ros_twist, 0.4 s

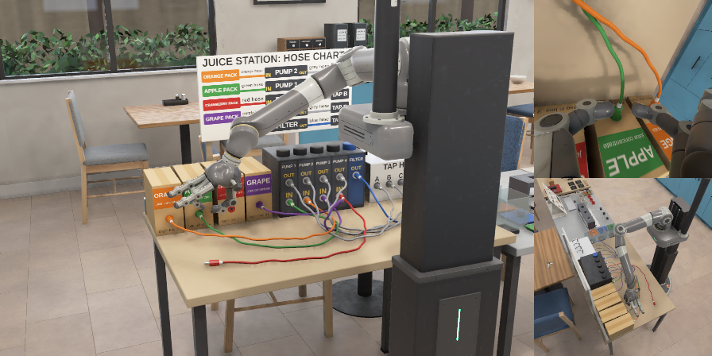R 537 447 886, 15 44 -89, -24 89 40, 24, tips 0 -25 158, 30 122 159, 0 23 160, -30 125 157. Base. Camera -1181 764 1508, 92 -28 -29, -30 -96 -2

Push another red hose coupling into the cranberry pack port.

twist: {linear: {x: 0.051, y: 0.025, z: -0.054}, angular: {x: 0.00, y: 0.00, z: 0.00}}
gripper: {position: 0.024}
thumb: {thumb_x: 0.000, thumb_y: 0.000, thumb_z: 0.000}
index: {index_x: 0.000, index_y: 0.000, index_z: 0.000}
middle: {middle_x: 0.000, middle_y: 0.000, middle_z: 0.000}
ring: {ring_x: 0.000, ring_y: 0.000, ring_z: 0.000}
cmd_vel: {linear: {x: 0.000, y: 0.000}, angular: {z: 0.000}}
